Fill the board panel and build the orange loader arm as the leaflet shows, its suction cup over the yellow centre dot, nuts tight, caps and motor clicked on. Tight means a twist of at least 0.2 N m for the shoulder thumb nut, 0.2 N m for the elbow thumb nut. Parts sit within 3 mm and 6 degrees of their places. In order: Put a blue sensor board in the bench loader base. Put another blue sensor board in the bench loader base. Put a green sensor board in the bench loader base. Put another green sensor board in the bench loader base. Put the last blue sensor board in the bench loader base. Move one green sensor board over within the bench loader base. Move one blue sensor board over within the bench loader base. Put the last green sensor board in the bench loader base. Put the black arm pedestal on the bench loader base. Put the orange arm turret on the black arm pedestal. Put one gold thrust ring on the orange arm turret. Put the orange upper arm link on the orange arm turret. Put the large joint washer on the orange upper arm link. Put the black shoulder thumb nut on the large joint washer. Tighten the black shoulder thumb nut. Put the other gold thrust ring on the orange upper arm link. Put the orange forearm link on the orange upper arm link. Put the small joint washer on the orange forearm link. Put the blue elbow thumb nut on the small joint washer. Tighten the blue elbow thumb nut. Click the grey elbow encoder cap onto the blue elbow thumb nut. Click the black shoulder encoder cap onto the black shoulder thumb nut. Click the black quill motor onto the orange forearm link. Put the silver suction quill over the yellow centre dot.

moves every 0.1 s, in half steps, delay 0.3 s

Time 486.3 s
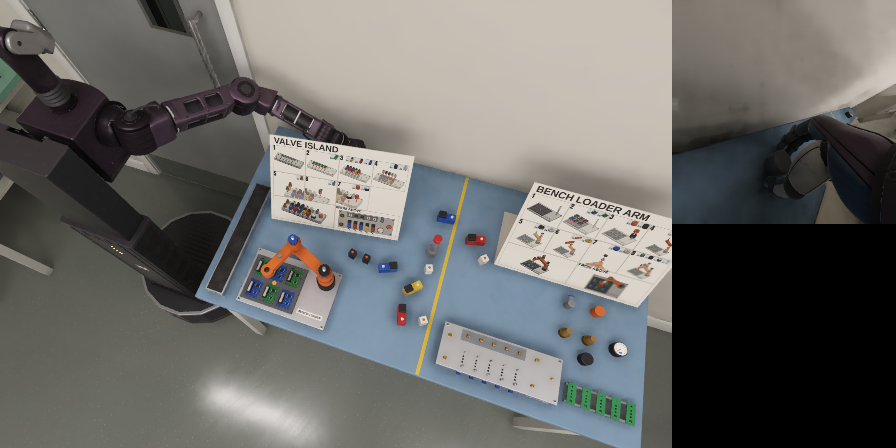C566 R511812453505600496598496518032t513516604i520562605m505560606r491534555l482533550e427739459

Rt500501500i500495500m500498499
Rt500499500i500494500
Rt500506499i500497499m500496499
Rt501517496i499494498m499492497r500500498l501500499
Rt502522494i499493497m499490496l501500498
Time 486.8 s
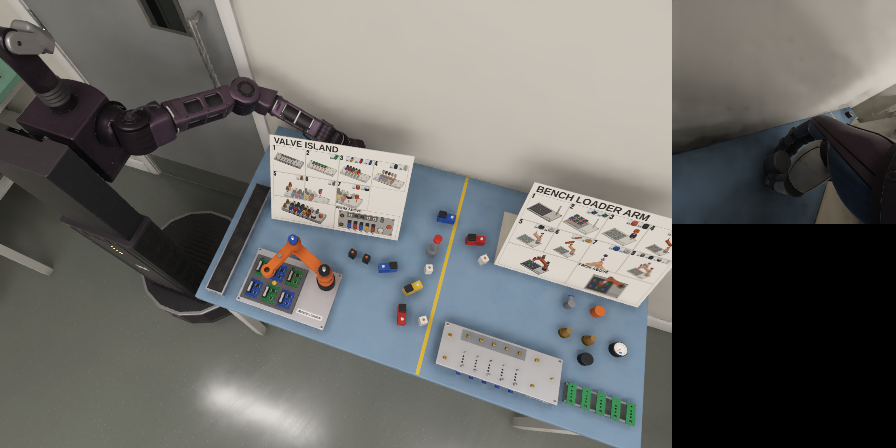C566 R511812453505600496598496518024t513518605i520555606m505555605r491534555l482533550e427739459

Rr500500497
Rt502520494i498490497m500490496l501500498
Rt502520494r500500498l501500498
Rr500500498
hold
R498494501t502522493i499489496m500489495r500500498l500500498
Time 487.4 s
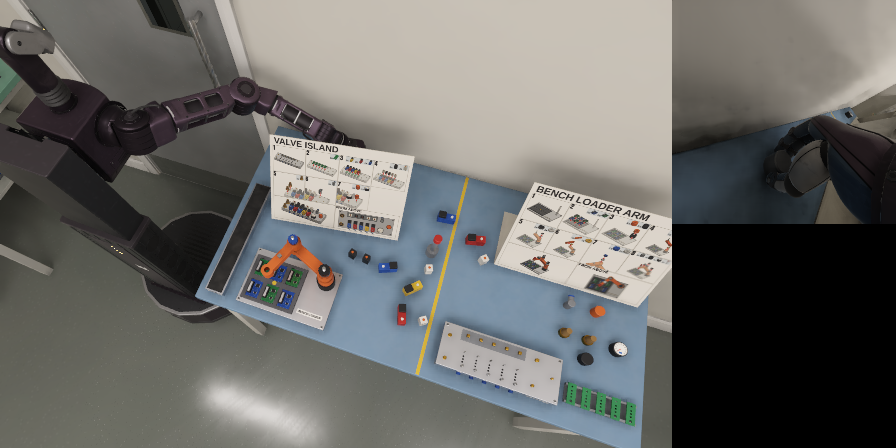C566 R511812453505600496598496518021t513521604i520555605m505553605r491534553l482533547e427739459

R496478501r500500498
R494456500t502523492r500500498l500500498
R486432502m499488495r500501498l500501499e492448528
R479418506t503524492i497489497l500501499e487434533
R483410505t503525491i497488496m499487495e486434529
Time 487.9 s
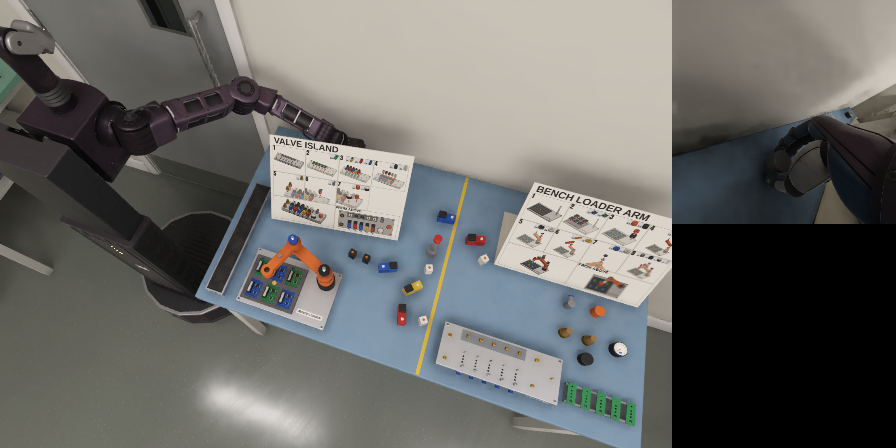C566 R511810454505600496598496518020t513521604i521554605m506553605r492533550l482533545e427736461

R490404503t503527490i497487495m499486494r500501499l500501499e489434520
R496404499i498486495
R498402499
R498402499r500501499l500501500e494434502
R498402499
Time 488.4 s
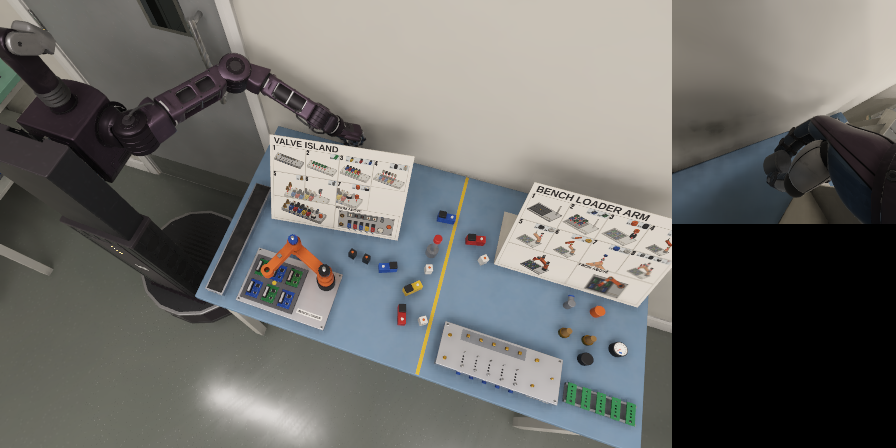C566 R508788455505600496598496518020t513521604i520555605m504553605r492535548l482534543e423719468

R498404499
R498402499
R498402501
R498404501
R498410499e495456489
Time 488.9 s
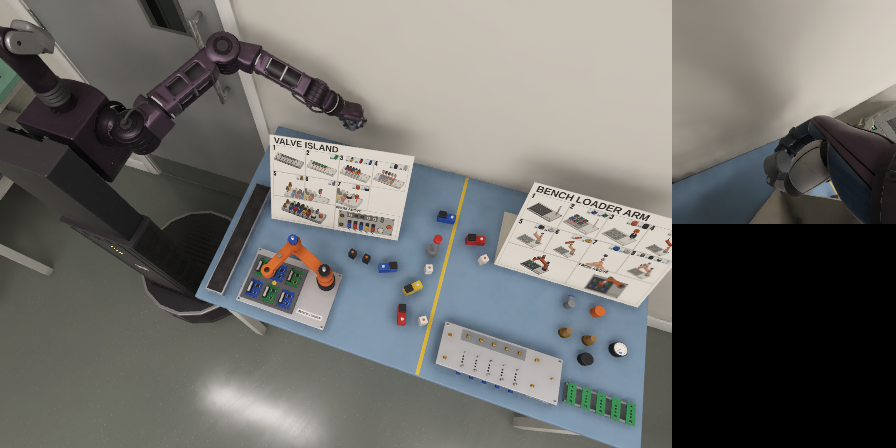C566 R508763455505600496598496518020t513521604i520554605m504552605r492536547l482535543e421704469

R498420499e496458487
R496440499t501526490m501487494e497472490
R497460497
R492480486
R489492472
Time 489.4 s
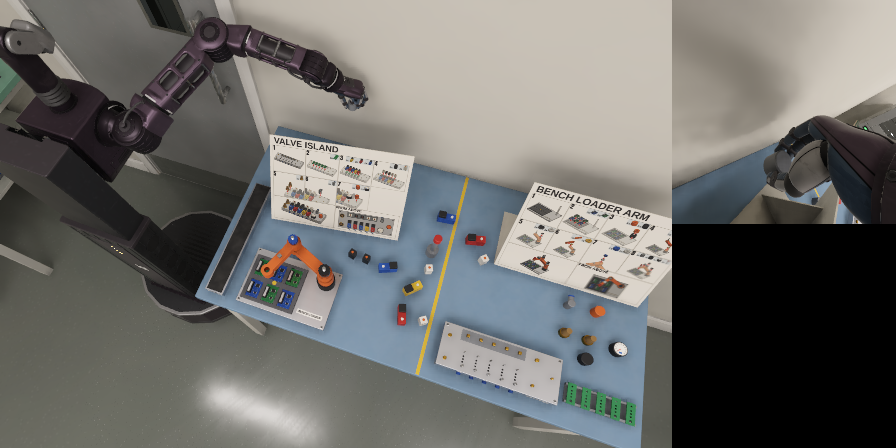C566 R508741455505600496598496518020t513521604i520554605m504552605r492536547l482535543e419694467

R486498469
R488498474
hold
R494498495
hold
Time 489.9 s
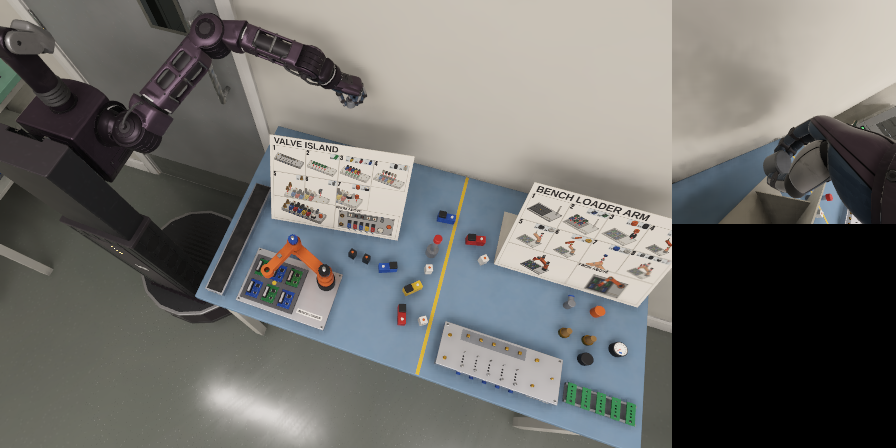C566 R506737450505600496598496518020t512521604i520554605m506553605r492536547l482535543e418691466

hold
hold
B496500500
Rt503527491i498487496 B489500501
B481499501
B474498501
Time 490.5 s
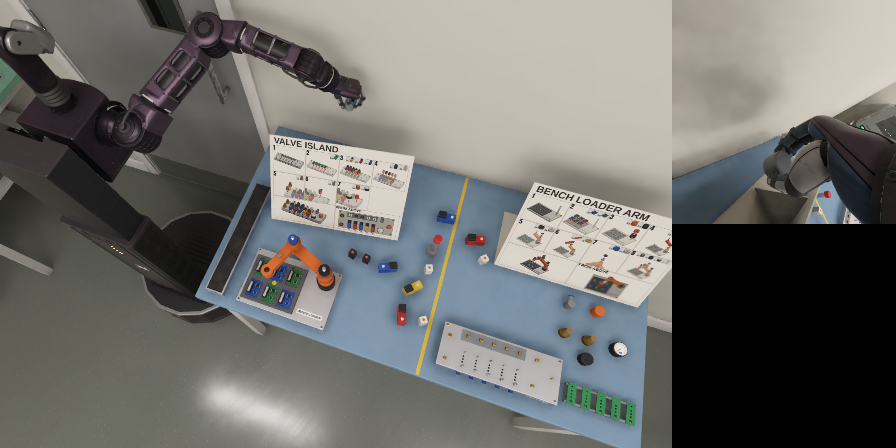C566 R506737449505600496598496518020t512521604i520554605m506553605r492536547l482535543e418691465

B466498502
B459498503
B453498503
B448497503
R498498499 B442497503
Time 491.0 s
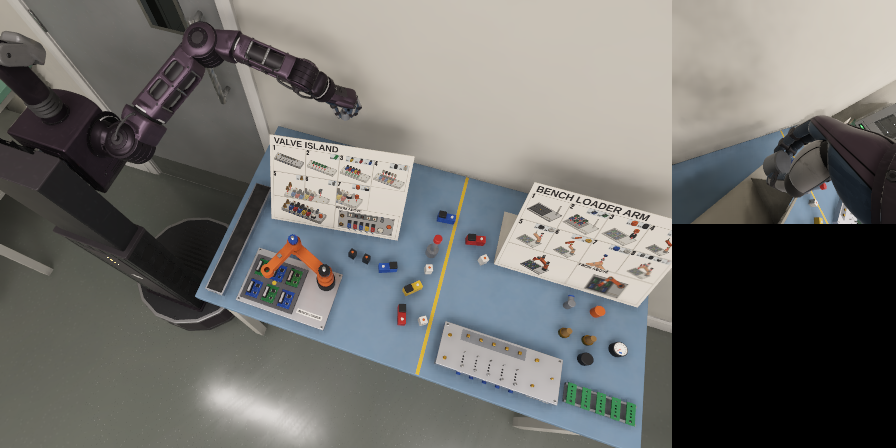C566 R502737437505600496598496519020t512521604i520554605m506553605r492536547l482535543e413691451

B438497504
B434497504
B432496504
B430496504
Rt504527490 B429496504
